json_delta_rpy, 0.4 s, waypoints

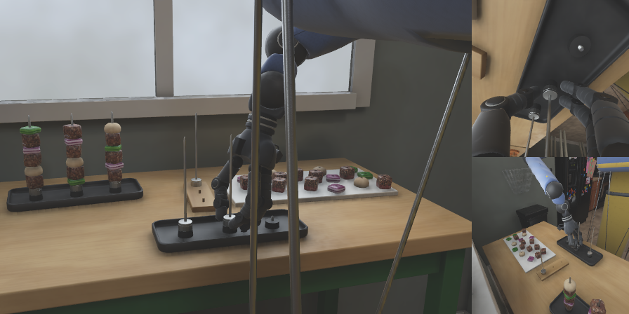R 623 -21 38, -10 36 -93, -96 -29 -1, 34, tips 0 -29 176, 15 28 178, -15 28 178. Camera -246 346 414, 89 -38 -26, -39 -92 2

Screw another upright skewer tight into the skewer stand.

{"arm": {"position": {"x": 1.4, "y": 2.1, "z": 1.6}, "rotation": {"roll": 0.1, "pitch": 0.7, "yaw": 51.3}, "index": {"index_x": 0.0, "index_y": 0.3, "index_z": -0.4}, "middle": {"middle_x": 0.0, "middle_y": 0.0, "middle_z": -0.1}}}
